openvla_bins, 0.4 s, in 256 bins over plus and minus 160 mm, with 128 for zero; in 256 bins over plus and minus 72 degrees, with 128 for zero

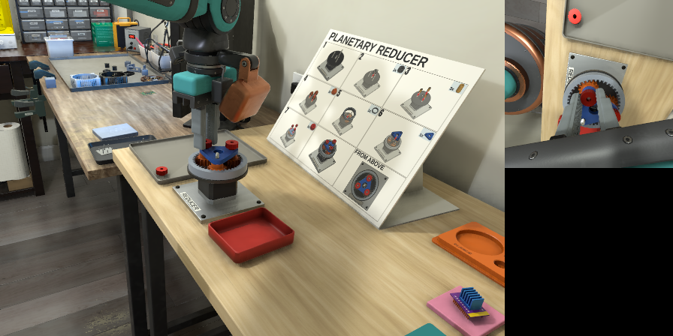R -82 -50 744, -6 90 43, 57 -33 76, 22. Camera 394, 5 -90 -43

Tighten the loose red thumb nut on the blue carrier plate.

127 128 128 126 155 141 1
